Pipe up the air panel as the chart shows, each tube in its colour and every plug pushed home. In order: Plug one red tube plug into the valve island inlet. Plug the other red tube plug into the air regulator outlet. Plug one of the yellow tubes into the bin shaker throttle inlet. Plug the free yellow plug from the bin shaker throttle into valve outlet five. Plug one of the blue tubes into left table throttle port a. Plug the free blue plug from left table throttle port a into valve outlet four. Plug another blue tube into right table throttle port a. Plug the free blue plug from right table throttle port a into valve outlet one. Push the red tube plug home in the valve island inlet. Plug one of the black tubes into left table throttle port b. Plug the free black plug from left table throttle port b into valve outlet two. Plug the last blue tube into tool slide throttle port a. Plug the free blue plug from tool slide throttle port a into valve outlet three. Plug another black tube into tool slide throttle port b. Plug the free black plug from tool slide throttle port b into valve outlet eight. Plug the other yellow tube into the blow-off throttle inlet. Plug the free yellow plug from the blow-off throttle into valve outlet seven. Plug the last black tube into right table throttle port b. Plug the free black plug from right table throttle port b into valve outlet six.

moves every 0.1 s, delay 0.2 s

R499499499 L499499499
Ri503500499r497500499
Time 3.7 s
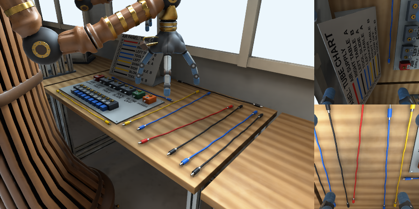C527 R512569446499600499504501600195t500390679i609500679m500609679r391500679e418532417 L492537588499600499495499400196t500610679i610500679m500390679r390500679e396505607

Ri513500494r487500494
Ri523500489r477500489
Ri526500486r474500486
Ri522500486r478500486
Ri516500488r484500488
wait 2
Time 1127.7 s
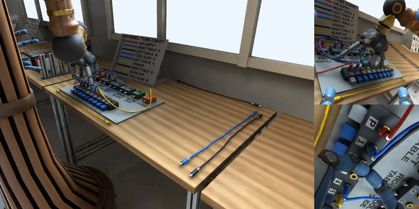C527 R404606540500600500586500551000t500492664i629500671m500509664r384500677e428537439 L337564543598498518504405468196t500610679i610500679m500391679r391500679e287495455

hold
hold
hold
R501501499t500508494m500488491
R501500500t500507495m500489493
R501499500m500490493
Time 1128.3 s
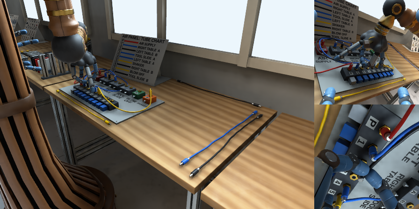C527 R405607540500600500586500551000t500492664i629500671m500509664r384500677e428537439 L337564543598498518504405468196t500610679i610500679m500391679r391500679e287495455

R501498500t500506496m500491494
hold
R500500500
Rt500505496
Rm500492495r499500500
Ri501500499r498500499
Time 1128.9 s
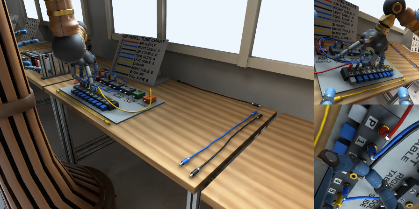C527 R405606540500600500586500551000t500492664i629500671m500510664r384500677e428537440 L337564543598498518504405468196t500610679i610500679m500391679r391500679e287495455

hold
Rt500502497i505500496m500496496r492500496
Rt500497498i511500492m500502497r481500489
Rt500493499i512500491m500506499r478500487
Rt500493499i511500491m500506499
Ri507500494m500505500r487500489
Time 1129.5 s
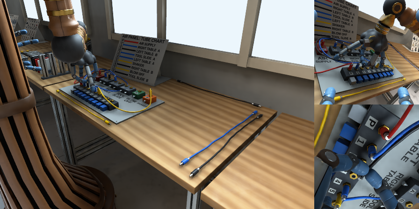C527 R404606540500600500586500551000t500491663i633500668m500510664r376500673e428537440 L337564543598498518504405468196t500610679i610500679m500391679r391500679e287495455

Rt500498500m500502500r492500493
hold
hold
R501498499i501500499
R501497499
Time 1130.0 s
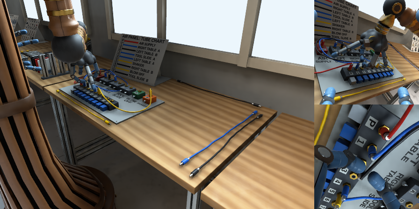C527 R404606540500600500586500551013t500484663i645500659m500516662r355500658e428537440 L337564543598498518504405468196t500610679i610500679m500391679r391500679e287495455

R500495499
R500492499i502500498
R500492500i502500498
R500494500
R501496500
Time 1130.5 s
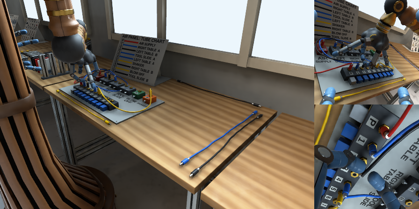C527 R404604540500600500586500551013t500484663i644500659m500516662r354500657e428537439 L337564543598498518504405468196t500610679i610500679m500391679r391500679e287495455

R501498499i503500497
hold
hold
R501500499t500503500i502500498m500498500
R502500498t500505500m500496500
R502500497m500495500
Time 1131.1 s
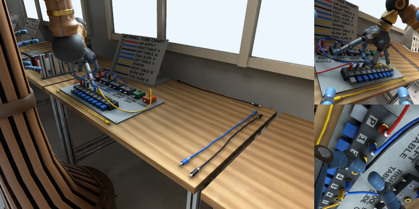C527 R404602540500600500586500551013t500484663i644500660m500516662r354500657e428537439 L337564543598498518504405468196t500610679i610500679m500391679r391500679e287495455

R503499496t500505500m500495500
R503499496t500505500m500495500
R503500495t500505500m500495500
R502500496t500500499m500499500
R502500497t500502498i501500499m500496497r503500503
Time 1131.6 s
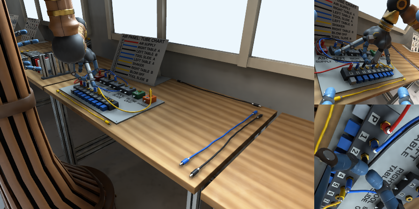C527 R405602538500600500586500551000t500491663i643500660m500510663r354500657e429537438 L337564543598498518504405468196t500610679i610500679m500391679r391500679e287495455

Rt500504497i497500502m500494496r507500506
Ri494500505r507500506
Ri494500505r508500506
Ri496500503r508500506
Rr508500506
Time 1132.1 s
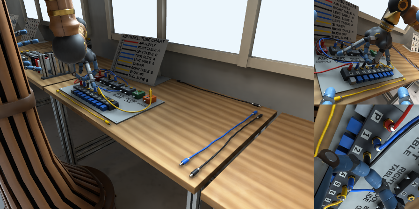C527 R406602537500600500586500551000t500493662i637500665m500508663r359500662e430537437 L337564543598498518504405468196t500610679i610500679m500391679r391500679e287495455

R500501500i498500501r508500505
R501502500i498500501r508500505
R501503500i497500502r506500504
R501503500i495500503r507500504
R500504500i495500503
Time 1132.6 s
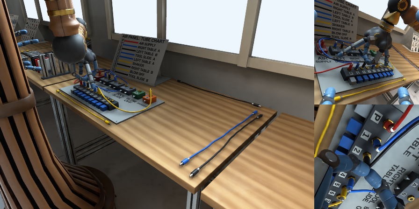C527 R406602537500600500586500551000t500493663i632500669m500508663r371500670e430537437 L337564543598498518504405468196t500610679i610500679m500391679r391500679e287495455

R500504499r503500501
R501505499i497500502r503500501
R501506499i497500502
R501507499
R501508499i499500500
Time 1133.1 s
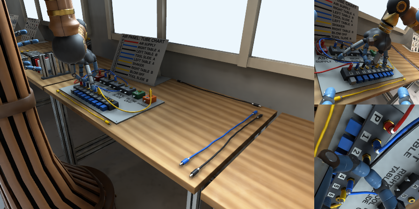C527 R406603538500600500586500551000t500493662i627500672m500508662r378500674e430537437 L337564543598498518504405468196t500610679i610500679m500391679r391500679e287495455

R502508499
R502507499
R502507498i497500501
R502508498
R502508498
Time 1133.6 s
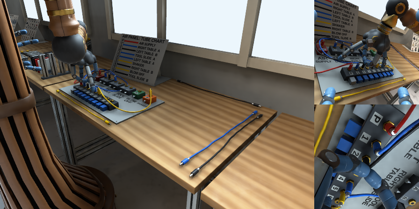C527 R405605538500600500586500551000t500493661i625500673m500508661r379500674e430537437 L337564543598498518504405468196t500610679i610500679m500391679r391500679e287495455

R502508499
hold
R502508498
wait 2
R502505498
R501502498
R502498498
R502494498
R501490499
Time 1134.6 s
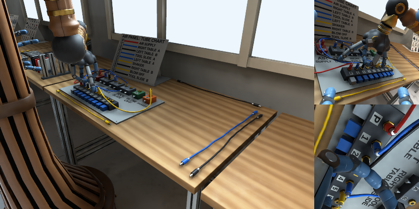C527 R405605538500600500586500551000t500494661i621500674m500508661r379500674e430537437 L337564543598498518504405468196t500610679i610500679m500391679r391500679e287495455

R500489500
R501491500
R501494500
hold
R500499500
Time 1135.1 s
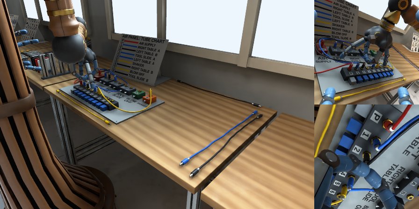C527 R406601537500600500586500551000t500493662i621500674m500508662r379500674e430537437 L337564543598498518504405468196t500610679i610500679m500391679r391500679e287495455

hold
hold
R503493498500499500500
R506486497500497500500t500499499i506500497m500499498r493500497
R509479494500496500500t500493500i515500491m500505499r485500491
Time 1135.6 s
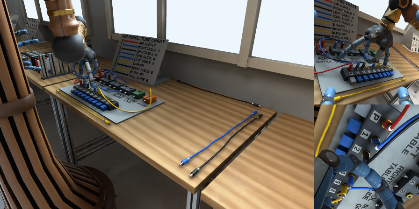C527 R406599538500600500586500551000t500493662i621500674m500508662r379500674e429537437 L337564543598498518504405468196t500610679i610500679m500391679r391500679e287495455

R510475492500495500500t500490500i516500490m500510500r484500490
R513477491500494500500t500491501i516500489r484500489
R515483491500493500500i513500490r487500490
R518490489499491500500
R521495488499489500500
